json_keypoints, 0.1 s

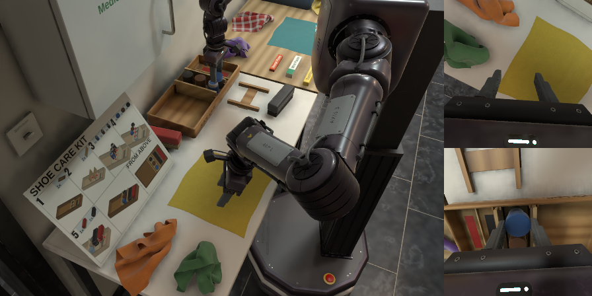R 437 -288 875, -1 0 -100, 28 96 0, 44. L 353 263 894, 34 4 -94, 10 -99 0, 59. Base. Camera 280 893 1781, 8 -67 -74, -99 -12 0
{"right": {"points": [438.0, -288.7, 995.4, 428.0, -319.0, 875.4, 446.1, -257.9, 875.4]}, "left": {"points": [311.7, 258.7, 1006.7, 356.7, 223.9, 893.9, 348.8, 302.6, 894.2]}, "base": [0.0, 0.0, 0.000]}

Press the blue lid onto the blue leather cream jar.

{"right": {"points": [449.2, -299.1, 987.6, 441.2, -325.0, 867.6, 457.5, -273.5, 867.6]}, "left": {"points": [311.7, 259.0, 1006.6, 356.8, 224.1, 893.9, 348.9, 302.8, 894.1]}}
